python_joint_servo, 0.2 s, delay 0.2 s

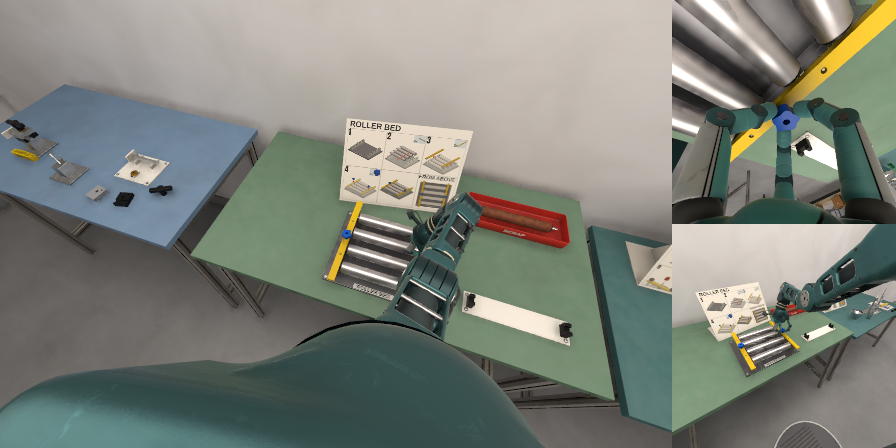R joints 12 42 43 24 -99 61, 575 -87 85, 6 -21 -98, 30 -93 21, 24, tips 0 -18 150, 18 10 152, -19 11 151. Torso joints 828. Base. Camera 95 27 861, 52 21 -83, 37 -93 0
arm.servo_j([0.208, 0.738, 0.742, 0.419, -1.722, 1.070])
arm.gripper.move(0.024)
arm.move_thumb(0.000, -0.018, 0.150)
arm.move_index(0.018, 0.010, 0.152)
arm.move_middle(-0.019, 0.011, 0.151)
torso.move(0.828)
base.move(0.000, 0.000, 0.000)

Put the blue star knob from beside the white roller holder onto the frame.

arm.servo_j([0.216, 0.647, 0.913, 0.448, -1.355, 1.963])
arm.gripper.move(0.026)
arm.move_thumb(0.000, 0.012, 0.131)
arm.move_index(-0.025, -0.012, 0.114)
arm.move_middle(0.024, -0.010, 0.115)
